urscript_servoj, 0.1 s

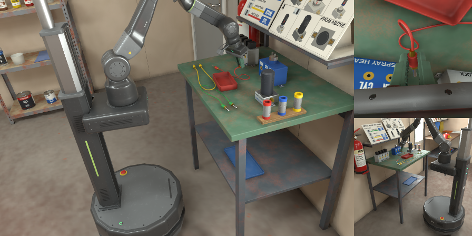R joints -13 46 78 9 36 -21, 668 92 942, 30 16 -94, -46 89 0, 14. Torso joints 495. Base. Camera 249 -1279 1570, 4 84 -54, 99 -12 -11
servoj([-0.2212, 0.8111, 1.3695, 0.1545, 0.6281, -0.3714])
rq_move(224)
set_torso([0.495])
set_base([0.000, 0.000, 0.0000])

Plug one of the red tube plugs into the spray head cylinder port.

servoj([-0.1891, 0.8303, 1.3666, 0.0868, 0.6000, -0.2134])
rq_move(255)
